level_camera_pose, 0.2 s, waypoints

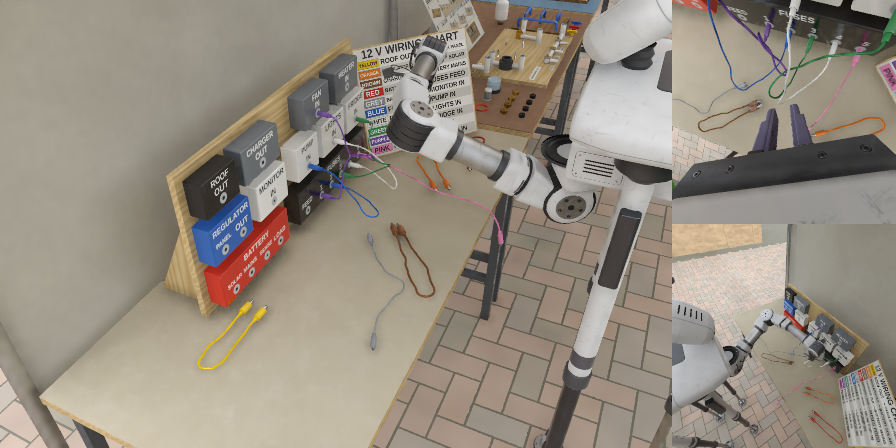R 136 809 1461, -36 93 -10, -5 8 100, 18. Base. Camera 1051, -3 61 79, 100 4 0
R534702615464593490495508600018 B500500500

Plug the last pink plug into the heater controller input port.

R544704614470595488470503595018
